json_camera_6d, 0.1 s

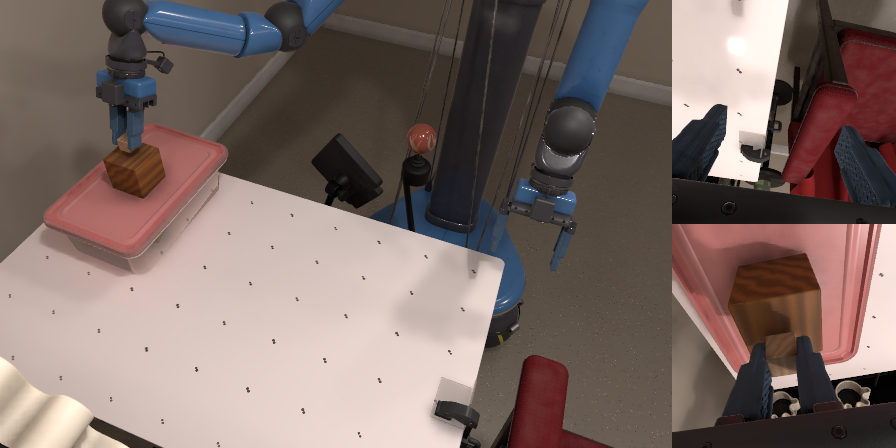R -392 -159 1051, -17 87 46, 92 31 -25, 24. L 330 50 983, -18 90 41, 93 29 -23, 94. Camera 881, 3 -68 -73
{"right": {"position": [-0.392, -0.159, 1.051], "rotation": [0.359, -0.385, 0.850, 0.918, 0.309, -0.248], "gripper": 0.024}, "left": {"position": [0.330, 0.050, 0.983], "rotation": [0.324, -0.337, 0.884, 0.929, 0.291, -0.230], "gripper": 0.094}}

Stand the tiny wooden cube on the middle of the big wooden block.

{"right": {"position": [-0.391, -0.158, 1.052], "rotation": [0.360, -0.385, 0.850, 0.918, 0.308, -0.249], "gripper": 0.000}, "left": {"position": [0.330, 0.051, 0.983], "rotation": [0.324, -0.337, 0.884, 0.929, 0.291, -0.230], "gripper": 0.094}}
